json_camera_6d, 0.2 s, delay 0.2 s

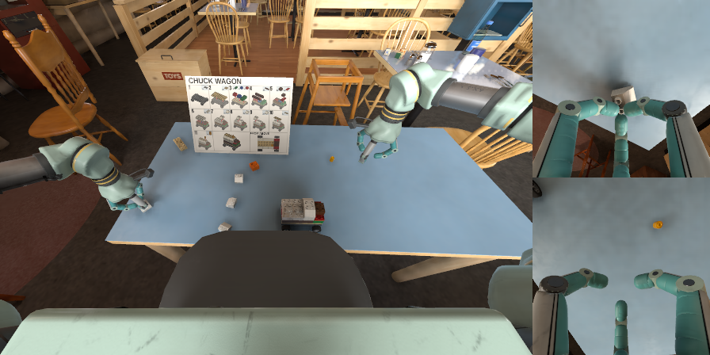R 344 -74 610, 0 62 79, 69 -57 45, 40, tips 0 -28 133, 24 14 133, -25 14 133. L -441 95 617, 0 62 79, 89 35 -28, 9, tips 0 13 132, 11 -6 132, -10 -6 133. Base. Head 0 52. Camera 1282, 0 -62 -79
{"right": {"position": [0.344, -0.074, 0.610], "rotation": [-0.728, -0.540, 0.422, 0.685, -0.573, 0.449], "gripper": 0.040, "thumb": [0.000, -0.028, 0.133], "index": [0.024, 0.014, 0.133], "middle": [-0.025, 0.014, 0.133]}, "left": {"position": [-0.441, 0.095, 0.617], "rotation": [0.452, -0.701, 0.552, 0.892, 0.354, -0.280], "gripper": 0.009, "thumb": [0.000, 0.013, 0.132], "index": [0.011, -0.006, 0.132], "middle": [-0.010, -0.006, 0.133]}, "base": [0.000, 0.000, 0.000], "head": [-0.001, 0.901]}

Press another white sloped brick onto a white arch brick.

{"right": {"position": [0.344, -0.074, 0.610], "rotation": [-0.728, -0.540, 0.422, 0.685, -0.573, 0.449], "gripper": 0.040, "thumb": [0.000, -0.028, 0.133], "index": [0.024, 0.014, 0.133], "middle": [-0.024, 0.014, 0.133]}, "left": {"position": [-0.440, 0.096, 0.617], "rotation": [0.451, -0.701, 0.552, 0.892, 0.354, -0.280], "gripper": 0.000, "thumb": [0.000, 0.007, 0.130], "index": [0.004, -0.002, 0.129], "middle": [-0.004, -0.002, 0.129]}, "base": [0.000, 0.000, 0.000], "head": [0.002, 0.900]}
